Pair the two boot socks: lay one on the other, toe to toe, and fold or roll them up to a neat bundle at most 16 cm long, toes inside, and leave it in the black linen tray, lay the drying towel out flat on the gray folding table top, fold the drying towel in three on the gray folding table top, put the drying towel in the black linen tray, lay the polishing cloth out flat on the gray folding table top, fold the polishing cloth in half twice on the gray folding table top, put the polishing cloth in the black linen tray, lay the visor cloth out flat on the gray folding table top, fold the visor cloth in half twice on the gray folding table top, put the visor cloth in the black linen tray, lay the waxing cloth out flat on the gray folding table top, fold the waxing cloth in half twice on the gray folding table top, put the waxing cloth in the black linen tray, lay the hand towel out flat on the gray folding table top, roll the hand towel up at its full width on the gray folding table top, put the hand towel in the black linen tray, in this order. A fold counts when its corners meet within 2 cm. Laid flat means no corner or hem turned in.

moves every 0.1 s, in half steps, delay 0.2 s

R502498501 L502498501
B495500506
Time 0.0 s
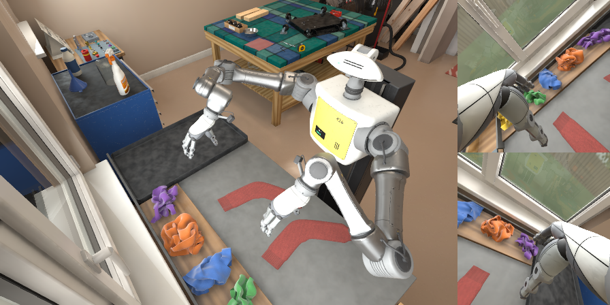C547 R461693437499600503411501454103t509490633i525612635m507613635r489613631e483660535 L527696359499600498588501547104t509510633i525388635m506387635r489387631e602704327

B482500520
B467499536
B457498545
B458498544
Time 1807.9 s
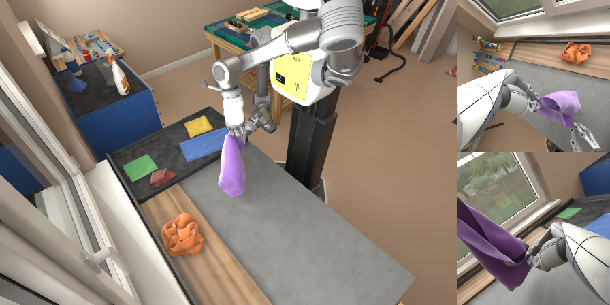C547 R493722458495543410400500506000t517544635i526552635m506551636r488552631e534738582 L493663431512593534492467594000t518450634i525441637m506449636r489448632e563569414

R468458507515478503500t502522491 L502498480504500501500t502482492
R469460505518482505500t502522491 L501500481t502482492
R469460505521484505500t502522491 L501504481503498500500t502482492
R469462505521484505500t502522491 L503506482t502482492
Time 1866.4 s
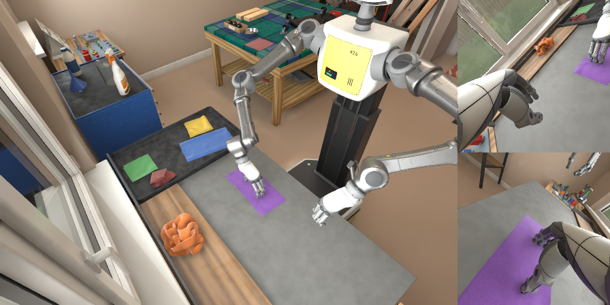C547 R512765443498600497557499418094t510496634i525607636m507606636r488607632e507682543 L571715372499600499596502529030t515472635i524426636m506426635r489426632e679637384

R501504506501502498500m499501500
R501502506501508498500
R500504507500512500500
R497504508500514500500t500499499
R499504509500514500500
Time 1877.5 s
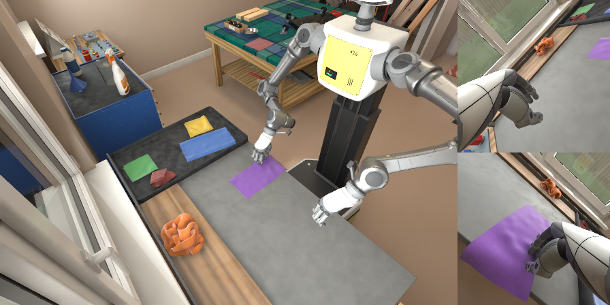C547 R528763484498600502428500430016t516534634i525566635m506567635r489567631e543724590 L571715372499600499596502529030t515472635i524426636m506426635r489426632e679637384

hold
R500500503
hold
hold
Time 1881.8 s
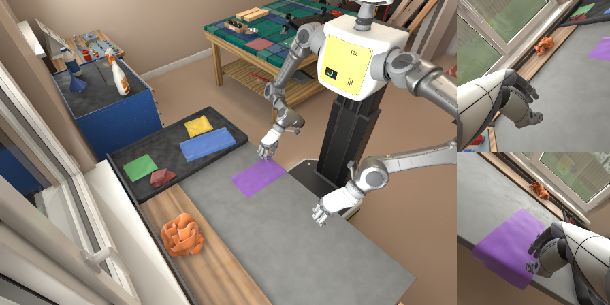C547 R534759485492600497420491441016t516534634i525567635m506567635r489567631e553729589 L571715372499600499596502529030t515472635i524426636m506426635r489426632e679637384

hold
R506496502497500505500t499496500i500504500m500504500r500504500
R516492502492500511500t499493500i500507500m500508500r500508500
R525490503487500518500t498490500i500510500m500510500r500510500
R531490505484500523500t498489500i500511500m500511500r500511500e525506523
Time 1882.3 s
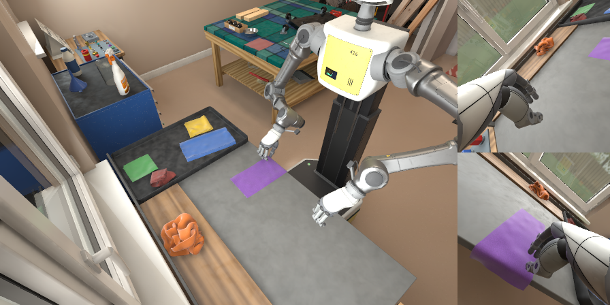C547 R534759485490599496420490441017t516534634i525568635m506567635r489568631e553729589 L571715372499600499596502529030t515472635i524426636m506426635r489426632e679637384

R533492506480500525500
R531496505479500527500
R530500506482500526500
R530502506482500526500
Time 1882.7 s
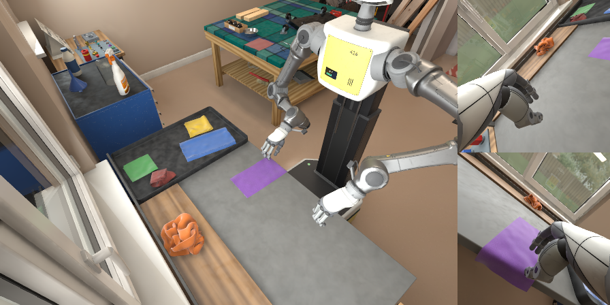C547 R540757484475596485423471443042t514522634i525580635m506580635r489581631e559730594 L571715372499600499596502529030t515472635i524426636m506426635r489426632e679637384

R530506506480500525500e521500519
R531512507480500525500
R534516507482498526500
R534520507482500526500
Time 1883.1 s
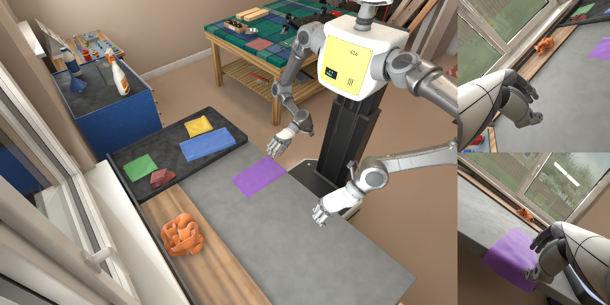C547 R545757485458587473430450449045t514520634i525581635m506581635r489582631e565731599 L571715372499600499596502529030t515472635i524426636m506426635r489426632e679637383

R527524507482500526500
R520528507480498525500
R515536503480498525500
R508542499483500525500
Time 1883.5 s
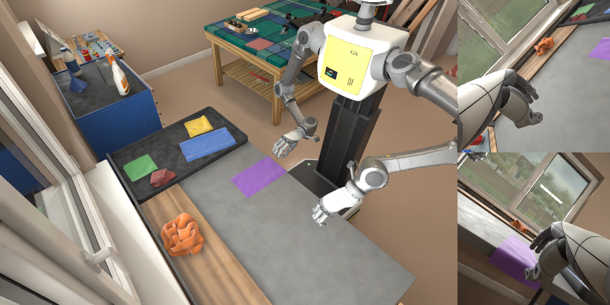C547 R551760485442572462442431457045t514520634i525581635m506581635r489582631e569732601 L571715372499600499596502529030t515472635i524426636m506426635r489426632e679637383

R505540496485500521500
R499532494487498518500
R487520491493500510500
R476508486
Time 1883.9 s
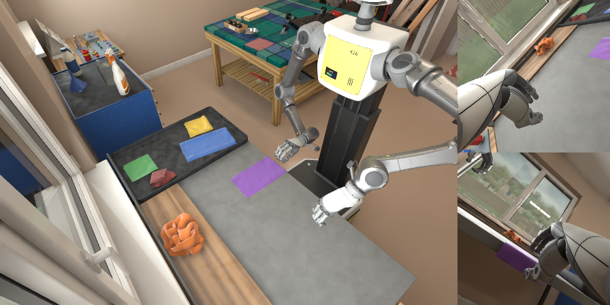C547 R552768484431555453456416467045t514520634i525581635m506581635r489582631e569733596 L571715372499600499596502529030t515472635i524426636m506426635r489426632e679637383

R473500483
R476500486
R486498492e484498488
R496498499
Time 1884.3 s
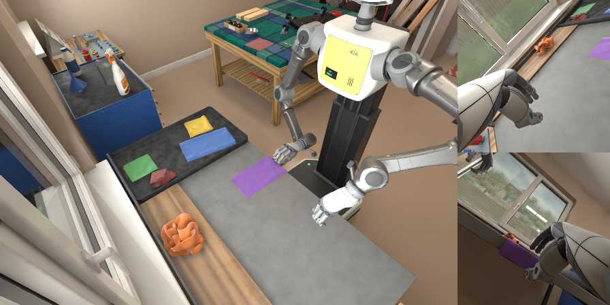C547 R548770481429550451460413470045t514520634i525581635m506581635r489582631e567733591 L571715372499600499596502529030t515472635i524426636m506426635r489426632e679637383

hold
hold
hold
R504500505498500503500t500499500i500501500m500501500r500501500
R507502507495498507500t499495500i500504500m500505500r500505500
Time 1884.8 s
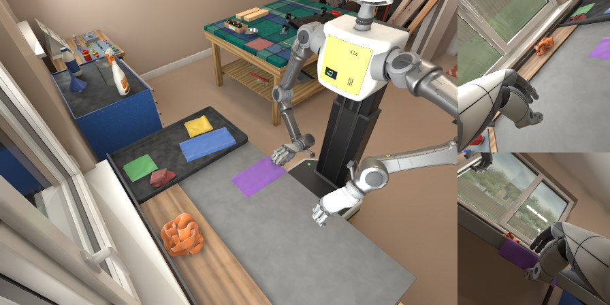C547 R546770480429551451459414470045t514520634i525581635m506581635r489582631e565733590 L571715372499600499596502529030t515472635i524426636m506426635r489426632e679637383

Rt499492499i500508500m500508500r500508500
R500502503
R496502499t499496500
R491500496
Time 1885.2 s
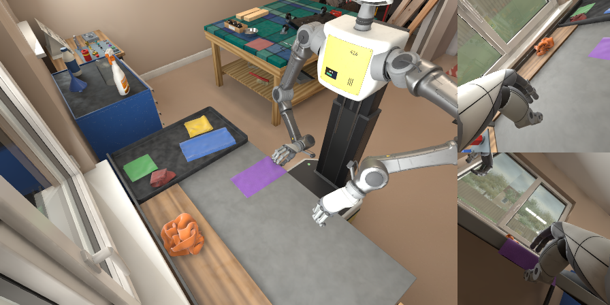C547 R547771480428548449462412471053t513516634i525585635m507586635r488586631e565733589 L571715372499600499596502529030t515472635i524426636m506426635r489426632e679637383

R486500492
R484498491
R486498492
R489496495
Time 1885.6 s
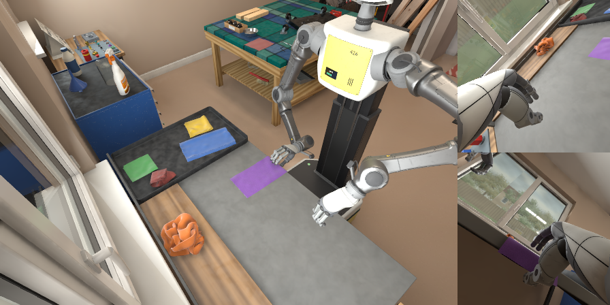C547 R545771479428548449462412471061t512512634i525589635m507589635r488590631e565733588 L571715372499600499596502529030t515472635i524426636m506426635r489426632e679637383

R497494498
R502492501
R504492505
R505490506
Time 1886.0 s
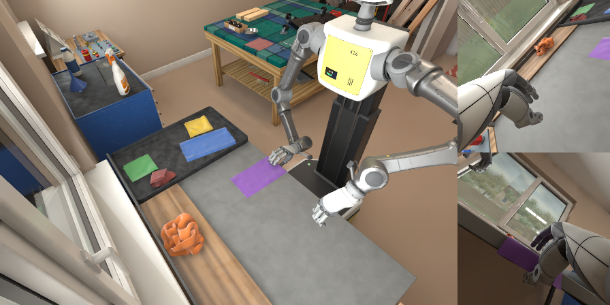C547 R543771477428548449462412471061t512512634i525589635m507589635r488590631e563733587 L571715372499600499596502529030t515472635i524426636m506426635r489426632e679637383

R507490507
R509490509
R509488509
R509486509
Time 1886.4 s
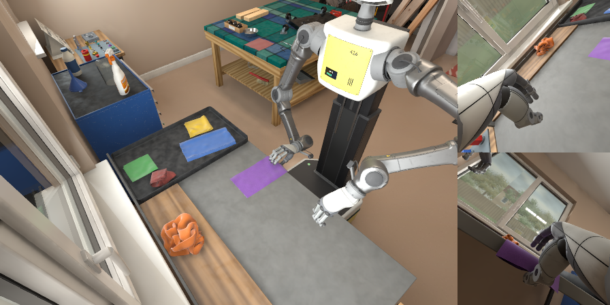C547 R544769478428548449462412471061t512512634i525589635m507589635r488590631e564733588 L571715372499600499596502529030t515472635i524426636m506426635r489426632e679637384

R509486509
R509484509
R507484507
R505484506
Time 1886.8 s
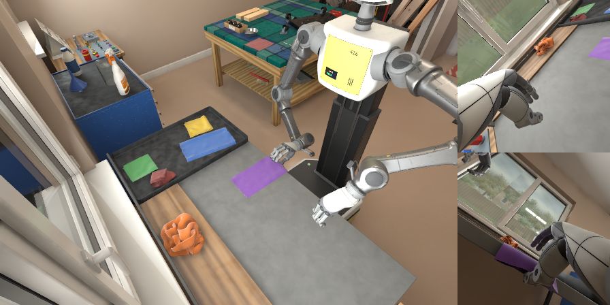C547 R546766480428548449462412471061t512512634i525589635m507589635r488590631e564732591 L571715372499600499596502529030t515472635i524426636m506426635r489426632e679637383

R502484504
R500486503
R502490501
R500496503499502502500
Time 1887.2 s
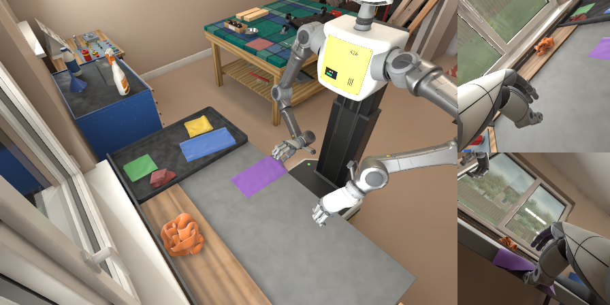C547 R547763480428548449462412471061t512512634i525589635m507589635r488590631e564732592 L571715372499600499596502529030t515472635i524426636m506426635r489426632e679637383

hold
hold
hold
hold
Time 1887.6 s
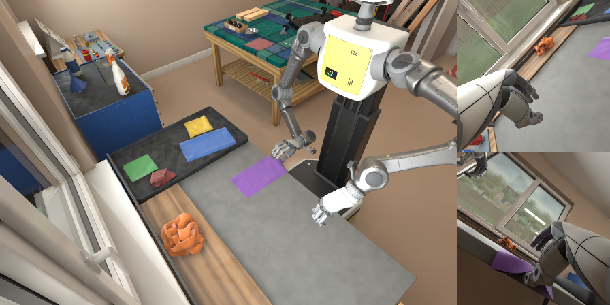C547 R547762480427547450462412472061t512512634i525589635m507589635r488590631e565732592 L571715372499600499596502529030t515472635i524426636m506426635r489426632e679637383

hold
R500500500
hold
hold
hold
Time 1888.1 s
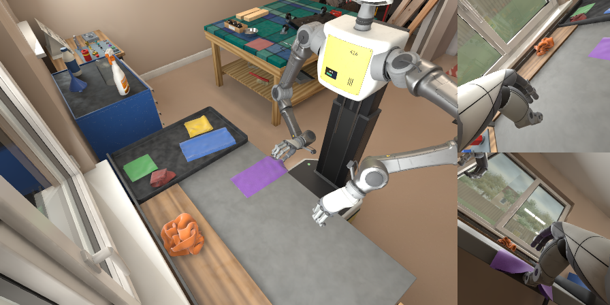C547 R547762480427547450462412472061t512512634i525589635m507589635r488590631e565732592 L571715372499600499596502529030t515472635i524426636m506426635r489426632e679637383

hold
R502500504t500502500i500498500m500499500r500499500
R504502505501500498500t501506500i500495500m500495500r500495500
R504502505
R504502505t501505500i500495500m500495500r500495500
R505504503t501504500i500495500m500495500r500495500
R505504503501500498500t501504500i500495500m500495500r500495500
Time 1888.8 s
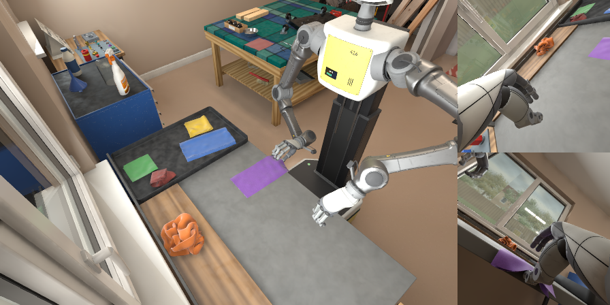C547 R547763481428548450462412471053t513516634i525585635m506586635r489586631e565732592 L571715372499600499596502529030t515472635i524426636m506426635r489426632e679637383

R504502505t501504500i500495500m500496500r500495500
Rt501504500i500495500m500496500r500495500
R502502504t501504500i500495500m500496500r500496500
R502504504500500497500t501504500i500495500m500496500r500496500
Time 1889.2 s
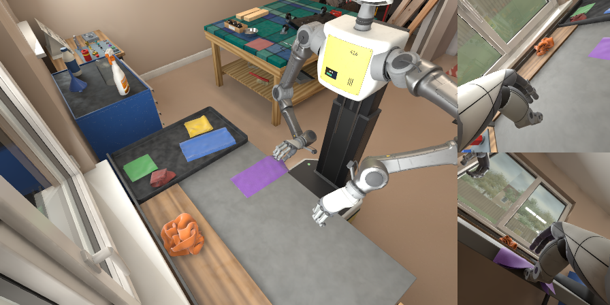C547 R548764481428549450461413471042t514521634i525579635m506580635r489580631e566732593 L571715372499600499596502529030t515472635i524426636m506426635r489426632e679637383

R504504505t501504500i500495500m500496500r500496500
R504504505t501504500i500495500m500496500r500496500
R504504505t501504500i500495500m500496500r500496500
R503502502501500498500t501504500i500495500m500496500r500496500
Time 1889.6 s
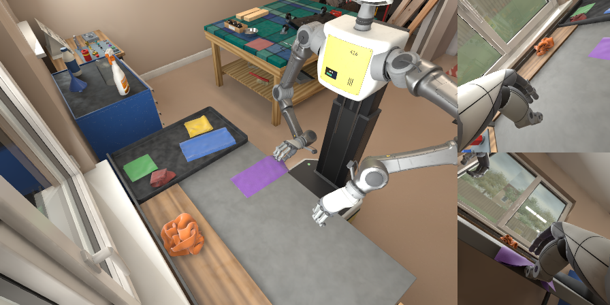C547 R548765482429550450460413471032t514526634i525573635m506575635r489575631e566733593 L571715372499600499596502529030t515472635i524426636m506426635r489426632e679637383

Rt501504500i500495500m500496500r500496500
R500500503t501504500i500495500m500496500r500496500
Rt501504500i500495500m500496500r500496500
Rt501504500i500495500m500496500r500496500
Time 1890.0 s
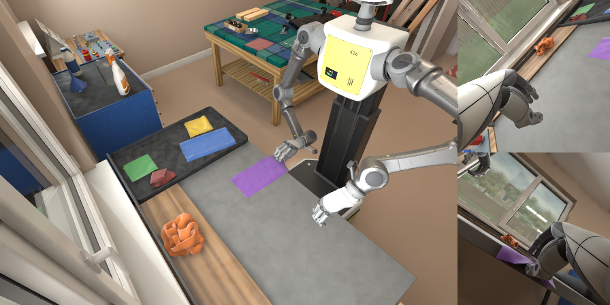C547 R549766482429551451459414470022t515530634i525567635m506570635r489570631e567733593 L571715372499600499596502529030t515472635i524426636m506426635r489426632e679637383

Rt501504500i500495500m500496500r500496500
Rt501504500i500495500m500496500r500496500
Rt501504500i500495500m500496500r500496500
Rt501504500i500494500m500496500r500496500
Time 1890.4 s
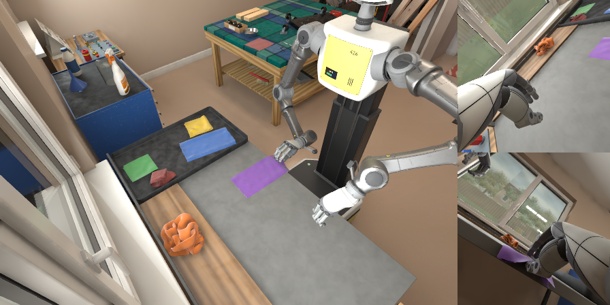C547 R549766482429551451459414470011t516535634i525561636m506565635r489565631e567733593 L571715372499600499596502529030t515472635i524426636m506426635r489426632e679637383

Rt501504500i500494499m500495500r500496500
Rt501504500i500494498m500495500r500495500
Rt501505500m500495500r500495500
Rt501506500m500495500r500495500
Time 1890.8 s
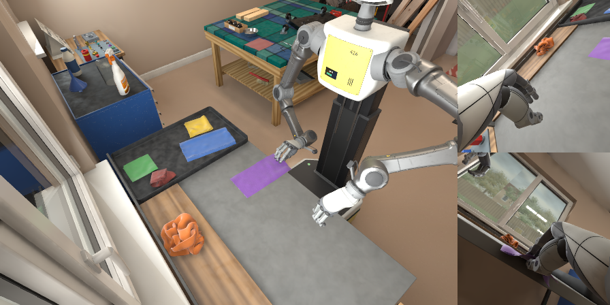C547 R549766482429551451459414470002t517539634i525556636m506560635r489560631e567733593 L571715372499600499596502529030t515472635i524426636m506426635r489426632e679637383

Rt501507499i499497499m500495500r500495500
Rm500495500r500496500
Rt501509497i498496499m500498499
Rt502515495i498493497m500497497
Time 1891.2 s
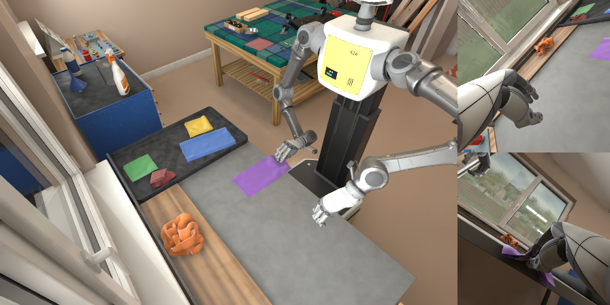C547 R549766482429551451459414470000t517540636i526555635m506555636r489554631e567733593 L571715372499600499596502529030t515472635i524426636m506426635r489426632e679637383

Rt502520493i497490496m500496497
Rt502520493
Rt502519494
Rt502519494
R500492503501500498500t502519493
R500480503502500497500t502518493
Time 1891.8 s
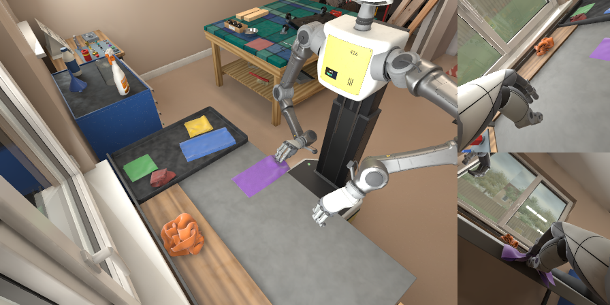C547 R549766482429551451459414470000t517542635i525555636m507555636r489551631e567733593 L571715372499600499596502529030t515472635i524426636m506426635r489426632e679637383

R499466502506500492500t502518493
R497456500509498487500t502518493
R492452497513500482500t502518493
R487450494514500480500t502518493e500498507
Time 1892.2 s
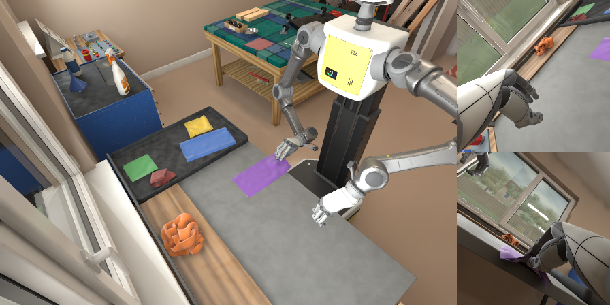C547 R549761482432555453455417467000t517542635i525555636m507555636r489551631e567732595 L571715372499600499596502529030t515472635i524426636m506426635r489426632e679637383

R482450490515500479500t502518494
R479454488516500477500t502518494
R477458484517500475500t502519494
R474460482517502475500t502518494
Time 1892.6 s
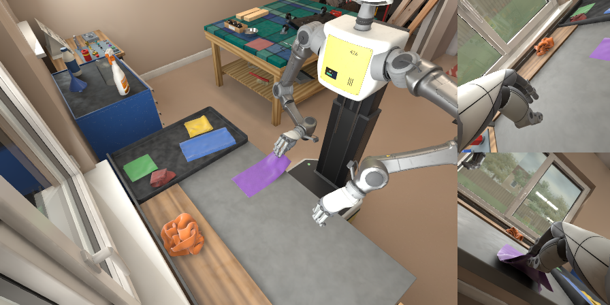C547 R546752480441570460444429458000t517542635i525555636m507554636r489551631e567732598 L571715372499600499596502529030t515472635i524426636m506426635r489426632e679637383

R471464479517502475500t502518493e485506455
R466470479517500475500t502518493
R463474476518500474500t502518493
R463476476518500474500t502518494
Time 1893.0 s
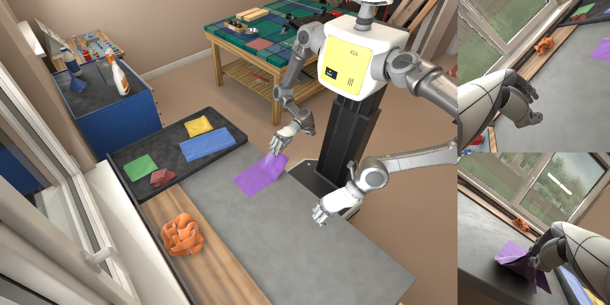C547 R541745476456585470432447450000t517542635i525555636m507555636r489551631e566733592 L571715372499600499596502529030t515472635i524426636m506426635r489426632e679637383

R464478475519500477500t502518494
R464478475519500477500t502518494
R462480474518500474500t502518494e459486427
R461482472518500474500t502518494
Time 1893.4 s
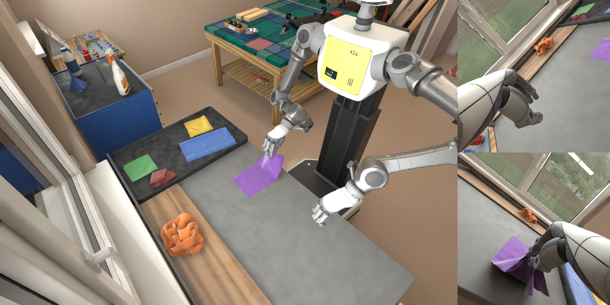C547 R534741471473595483424468444000t517542635i525555636m507555636r489551631e561733579 L571715372499600499596502529030t515472635i524426636m506426635r489426632e679637384

R458488473517500475500t502518494
R460494474517500475500t502518494e452472437
R458500473517500475500t502518494e436462445
R456502472518502478500t502518494e439458447
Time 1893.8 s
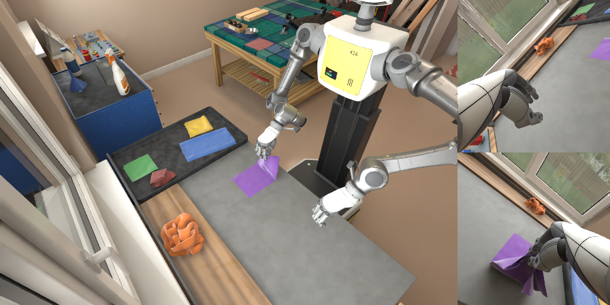C547 R527739465491600496420491440000t517542635i525555636m507555636r489551631e553729564 L570715372499600499596502529030t515472635i524426636m506426635r489426632e679637384

R456506472516500477500t502518494e445458449
R461512472516500477500t502518494e445456456
R461514475515500479500t502518494m499494497
R460514477515500479500t502518494
